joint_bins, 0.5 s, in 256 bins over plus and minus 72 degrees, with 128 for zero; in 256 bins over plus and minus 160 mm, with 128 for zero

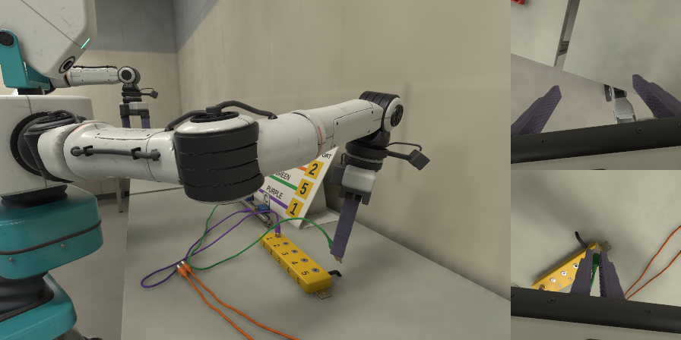R joints 101 85 -94 75 -81 102 64, 372 -570 94, -6 18 -98, -95 -30 0, 12. L joints -41 133 57 102 122 -90 45, 428 258 218, 0 0 -100, 0 -100 0, 128. Torso joints 328. Base. Camera -101 -761 363, 75 62 -23, 63 -77 -2

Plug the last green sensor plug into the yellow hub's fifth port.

121 125 124 106 160 131 130 0 128 128 128 129 127 129 128 255 131 128 128 128
